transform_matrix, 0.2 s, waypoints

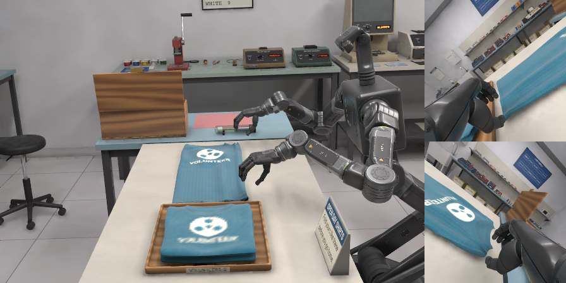R 531 -315 78, 42 0 -91, 91 0 42, 40, tips 15 19 124, 21 75 125, 4 75 125, -13 75 122, -28 77 109. L 528 300 79, 41 0 -91, -91 1 -41, 40, tips 15 -19 124, 21 -74 125, 4 -75 125, -13 -75 121, -28 -77 109. Base. Camera 613 2078 783, 3 -95 -30, -100 -1 -4
right matrix: -0.002 0.907 0.422 0.531 1.000 0.001 0.003 -0.315 0.002 0.422 -0.907 0.078; gripper: 0.040; thumb: 0.015 0.019 0.124; index: 0.021 0.075 0.125; middle: 0.004 0.075 0.125; ring: -0.013 0.075 0.122; little: -0.028 0.077 0.109
left matrix: -0.013 -0.913 0.408 0.528 -1.000 0.012 -0.004 0.300 -0.001 -0.408 -0.913 0.079; gripper: 0.040; thumb: 0.015 -0.019 0.124; index: 0.021 -0.074 0.125; middle: 0.004 -0.075 0.125; ring: -0.013 -0.075 0.121; little: -0.028 -0.077 0.109
base: 0.000 0.000 0.000

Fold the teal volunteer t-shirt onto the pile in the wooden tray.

right matrix: -0.001 0.937 0.348 0.523 1.000 0.001 0.003 -0.312 0.002 0.348 -0.937 0.096; gripper: 0.041; thumb: 0.015 0.020 0.124
left matrix: -0.065 -0.943 0.325 0.522 -0.998 0.064 -0.015 0.297 -0.006 -0.326 -0.945 0.097; thumb: 0.015 -0.019 0.125; little: -0.027 -0.077 0.109
